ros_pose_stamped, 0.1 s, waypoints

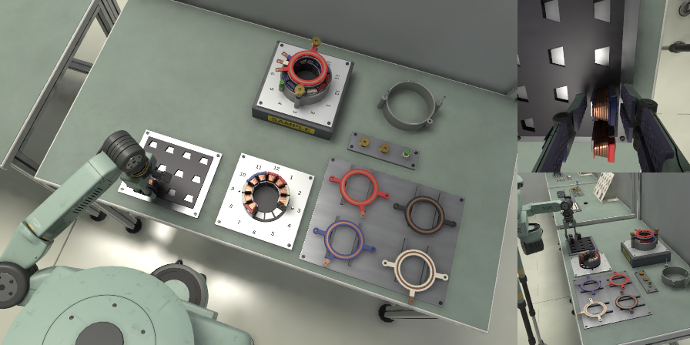R 475 210 53, 0 0 -100, -100 0 0, 42. Base. Camera 243 -183 1193, 30 10 -95, 32 -95 0
pose: {position: {x: 0.4751, y: 0.2096, z: 0.0530}, orientation: {x: -0.708, y: 0.706, z: -0.001, w: 0.001}}
gripper: {position: 0.0422}
base: {forward: 0.0000, left: 0.0000, turn_left: 0.000}

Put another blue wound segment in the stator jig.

pose: {position: {x: 0.4749, y: 0.2095, z: 0.0537}, orientation: {x: -0.712, y: 0.702, z: -0.001, w: -0.001}}
gripper: {position: 0.0202}
base: {forward: -0.0004, left: 0.0000, turn_left: 0.000}
